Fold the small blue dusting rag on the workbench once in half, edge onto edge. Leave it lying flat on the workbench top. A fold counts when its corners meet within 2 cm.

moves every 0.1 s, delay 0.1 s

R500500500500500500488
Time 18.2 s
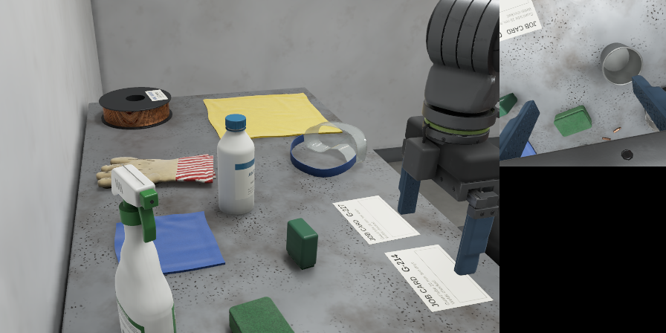C527 R549582371500600500522500402110

R490501505
R476504514500500499476
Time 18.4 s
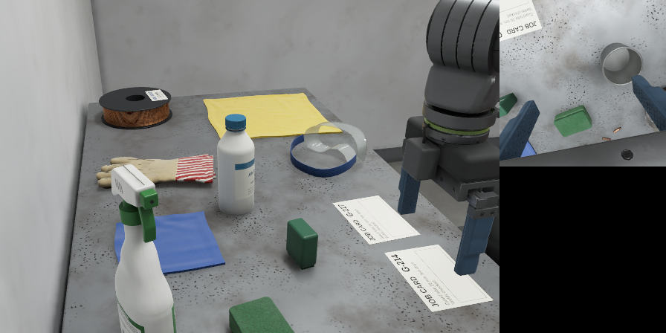C527 R547582372500600500522500402110

R464507521501499498500
R458508524501499498465
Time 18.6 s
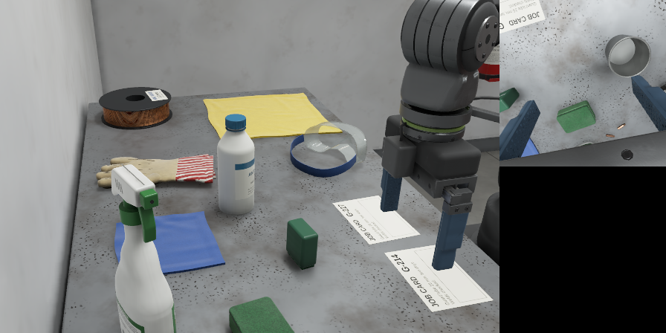C527 R542583375501600500522500403098

R456508524501500498500
R457508525501500498487
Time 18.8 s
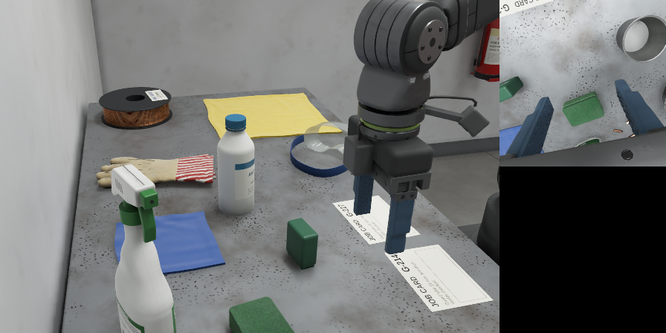C527 R530585382503600500523500403074

R456509525501499498500
R457509525501499499488
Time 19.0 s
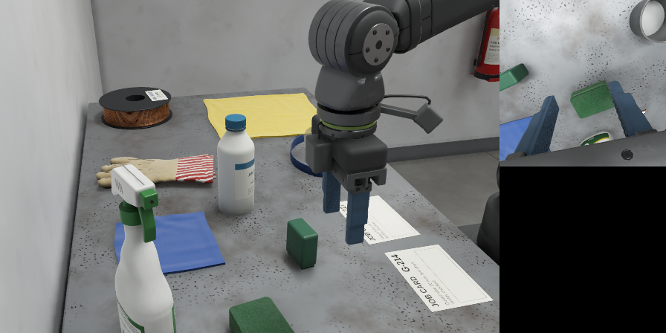C527 R523587386505600501523500403061

R456510525501499499500
R457511524500499499488
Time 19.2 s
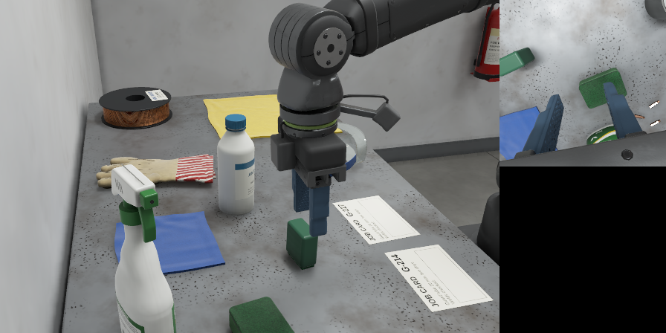C527 R514589391506600501524500403049

R456512525501500498500
R458512524501500498488
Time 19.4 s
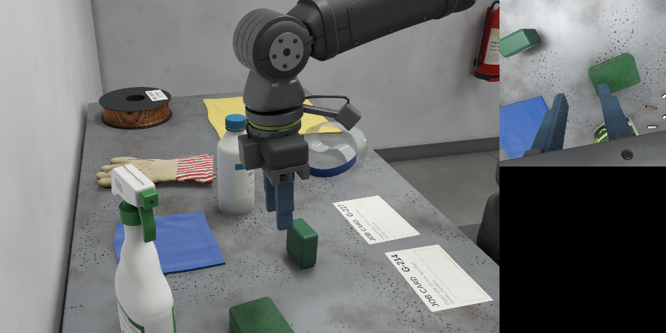C527 R505591397508600501525499403037

R457514524
R458516524501499499500
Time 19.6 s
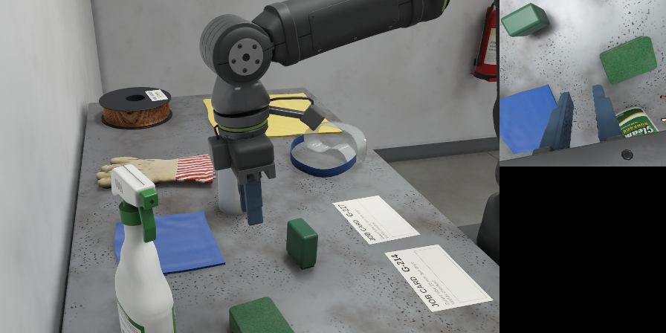C527 R493594403509600502525500403025

R458519524501499498500
R460521522
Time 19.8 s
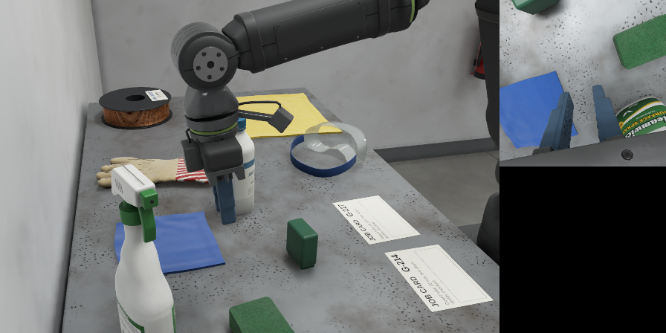C527 R486597408511599503525500403025

R463525521501500499500
R466531519501499498500
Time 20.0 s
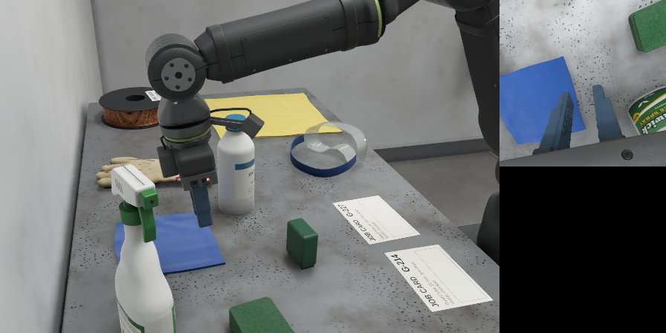C527 R476604414512599503525500403025

R473533516
R480533512
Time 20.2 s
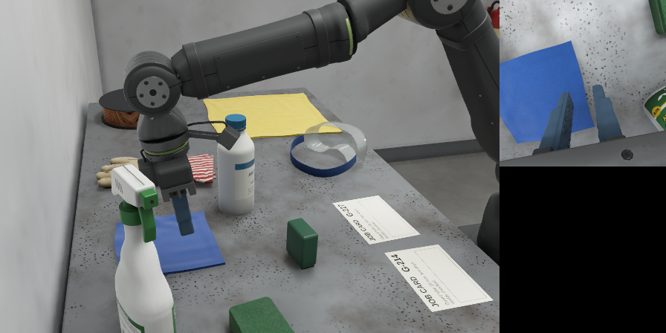C527 R469611417514599504526500404025

R489523506
R496510502
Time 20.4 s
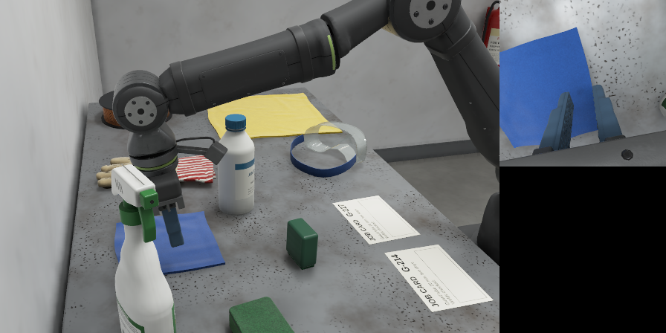C527 R467616419514599504526500404025

hold
hold
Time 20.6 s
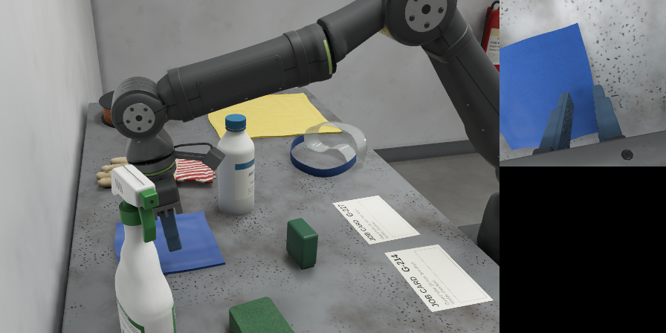C527 R467617419514599504526500404025

R500501500
R499510500
R499519500
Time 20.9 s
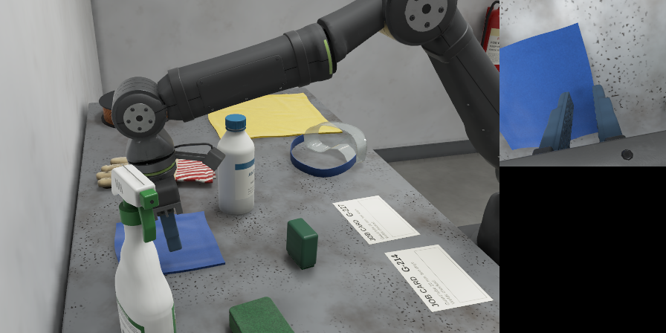C527 R467617419513599504526500404025

R499523500
R499520499
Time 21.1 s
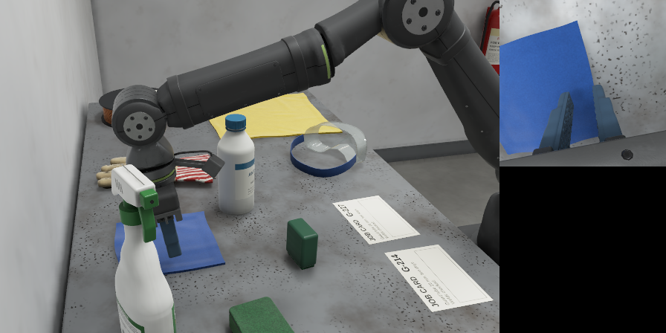C527 R466621419514599504526500404025

R500516499
R500511500500500500475
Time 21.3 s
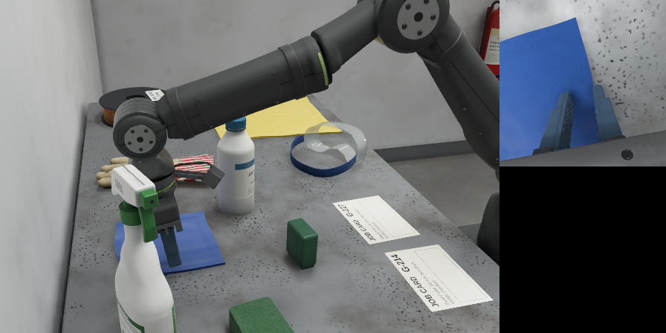C527 R466627419514599504526500404025

R500507500
R500504500
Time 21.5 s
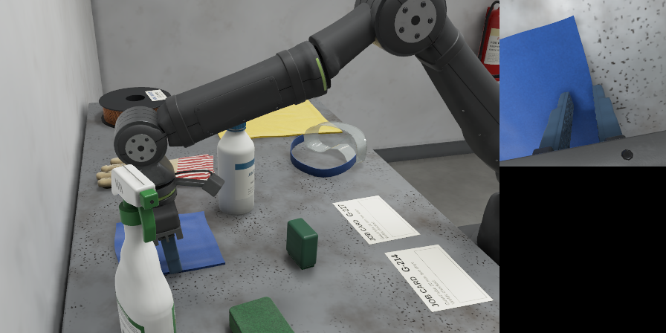C527 R466628419514599504526500404025

hold
hold
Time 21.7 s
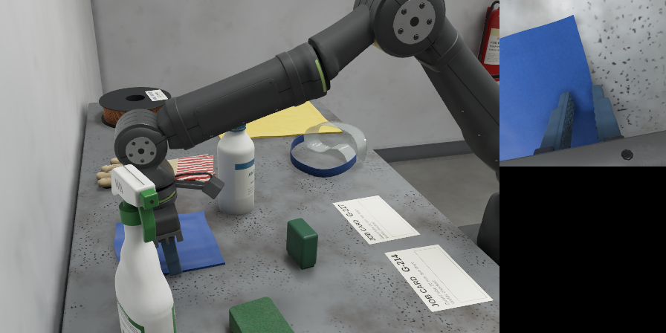C527 R466629419513599504526500404005

hold
hold
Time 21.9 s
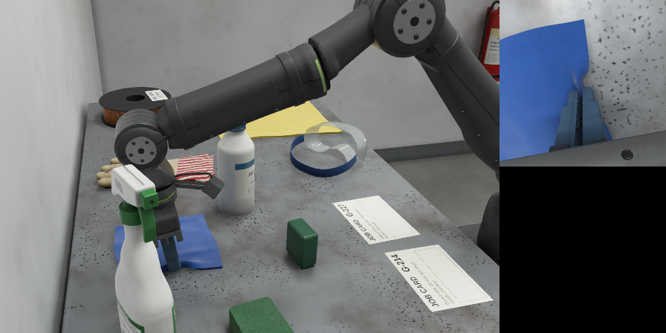C527 R466629419513599504526500404004

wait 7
R500501500499500500500
R500493502495500499500
R499485504490500497500
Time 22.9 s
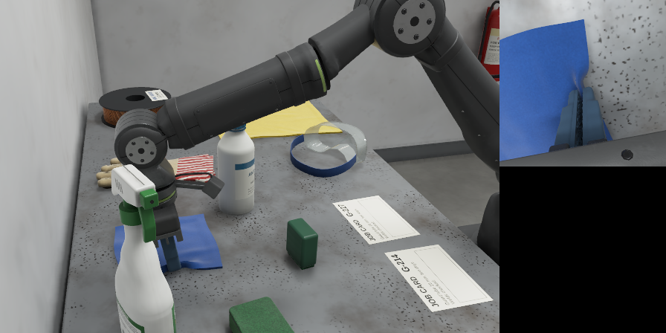C527 R466629419513599503526500404004

R498479507486501496500
R497479510485500495500
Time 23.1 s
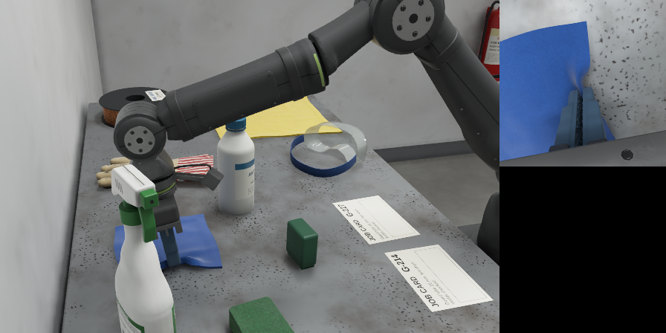C527 R466626420515599497526493404004

R496480515484500495500
R495485519483500495500
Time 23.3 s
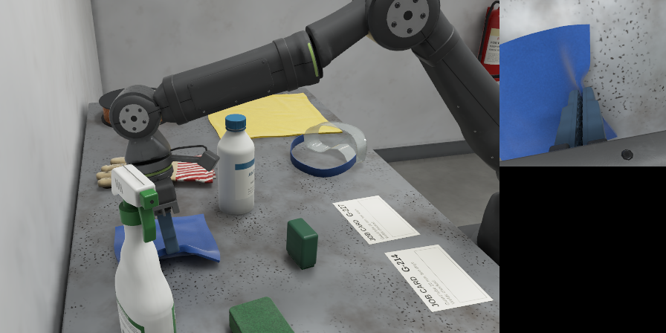C527 R465621422518597486526481405004

R493489523484500496500
R492494526485500496500
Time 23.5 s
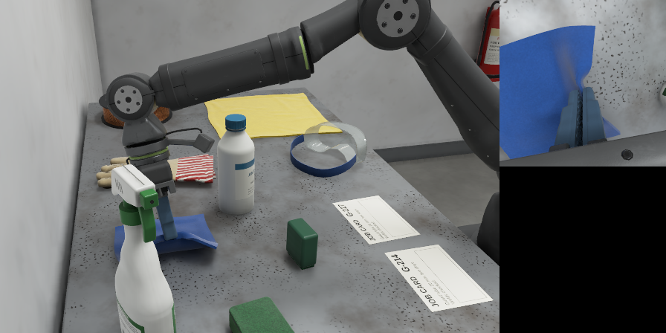C527 R464617427522593471525466409004

R493501526488500496500
R493506528491500497500
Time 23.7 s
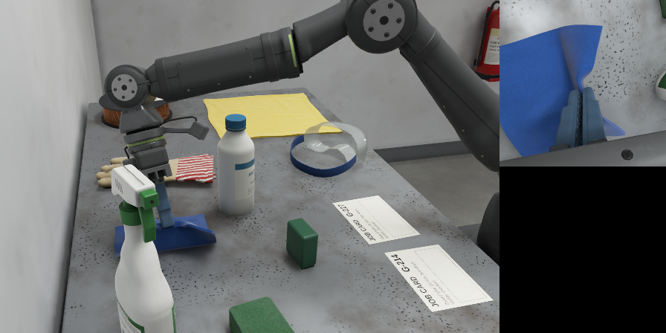C527 R463616431524590464524458412004

R493510525495500498500
R493513523
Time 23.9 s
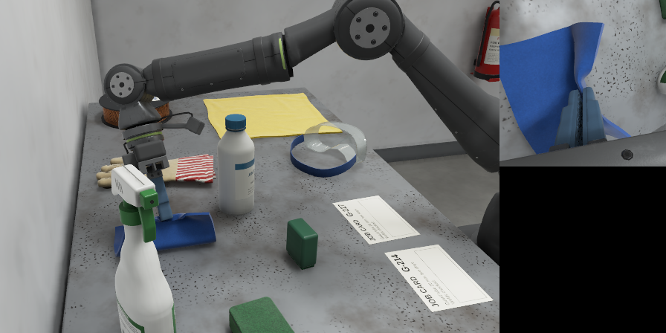C527 R461618439526586457523451416004

R495514516502500501500
R497513512504500502500
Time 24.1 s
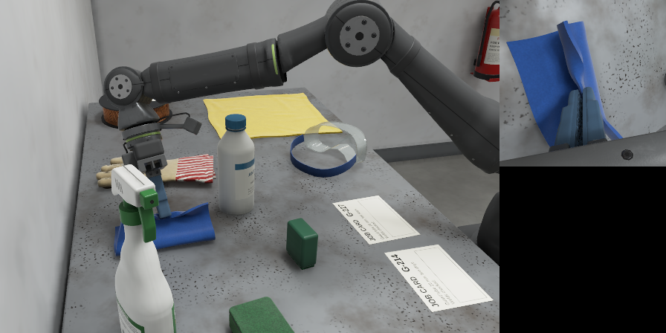C527 R459621443527586456523450416004

R499508505503500501500
R499503502
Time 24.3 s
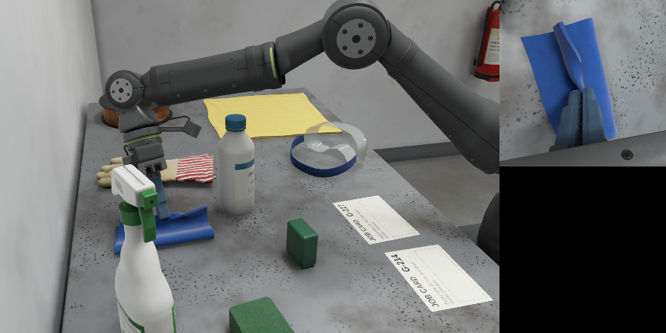C527 R459623445526587458523453415004

hold
hold
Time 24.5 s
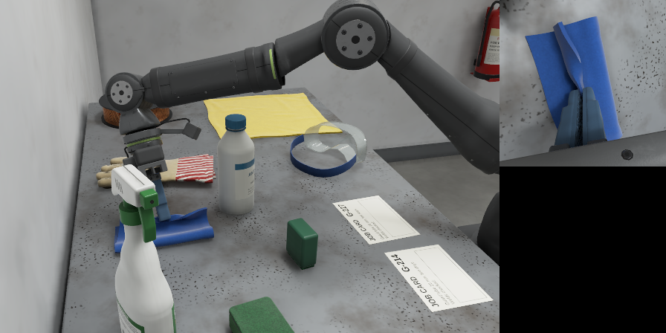C527 R459623446525588459523454415004

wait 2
R499500502
R499500504500500500527
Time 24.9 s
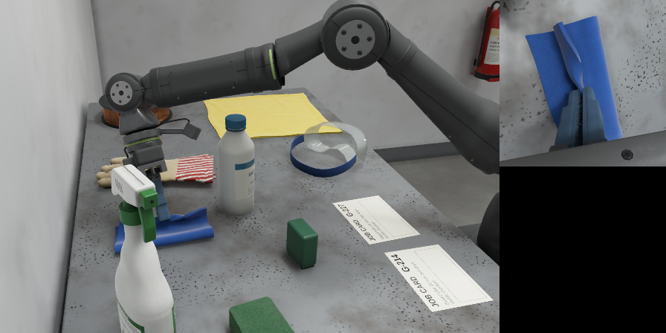C527 R459623446525588459523454415004

R499500504
hold
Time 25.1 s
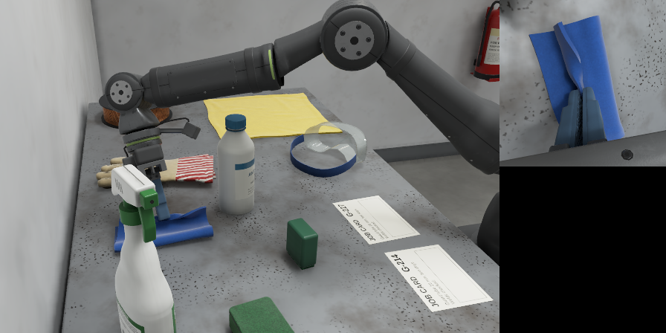C527 R459623447525588459523454414004

R500500500
hold
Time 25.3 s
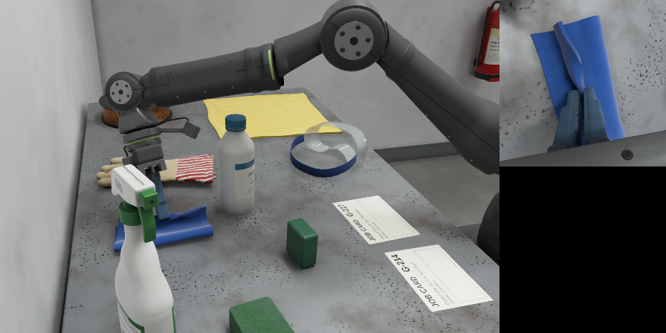C527 R459623447525588459523454415016

hold
R500500501501500500500
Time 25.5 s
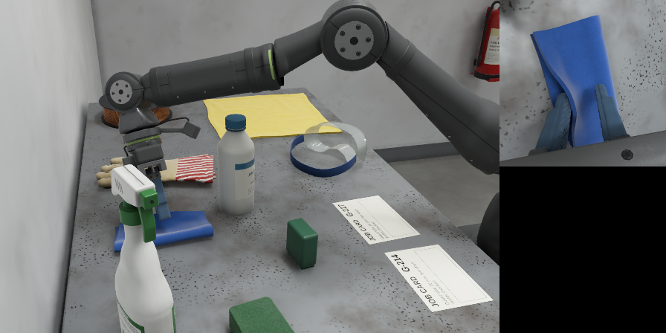C527 R459623447525588459523454415031

R498501507507500502500
R496502513513500504500
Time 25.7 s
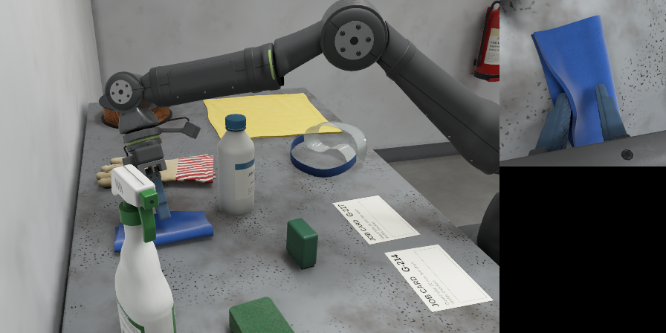C527 R458624447525588461523455414031

R495501517516500505500
R495500518517500505500
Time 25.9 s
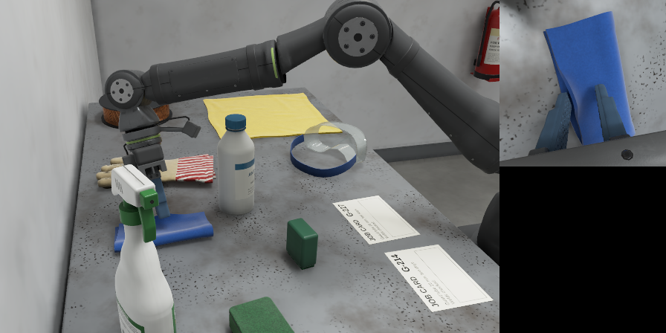C527 R458624451522593471525466409031

R496500516517500505500
R496503513516500504500
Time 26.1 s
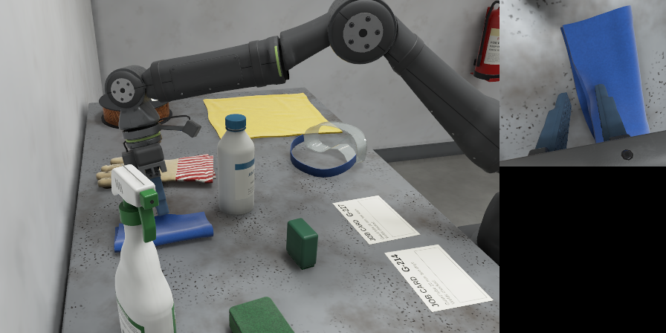C527 R457624455519597483526478406031

R497508509515500504500
R499509505513500504500
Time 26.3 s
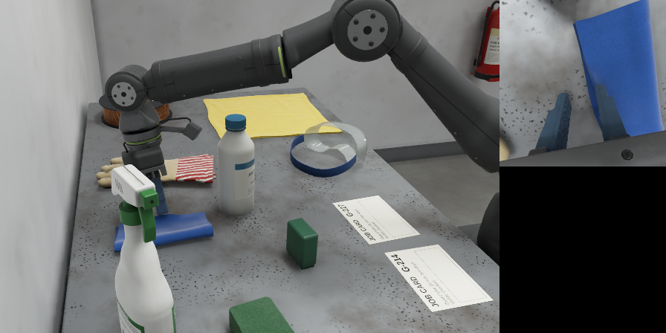C527 R456626457515599497526493404031

R500496502508500502500
R500478500503500501529
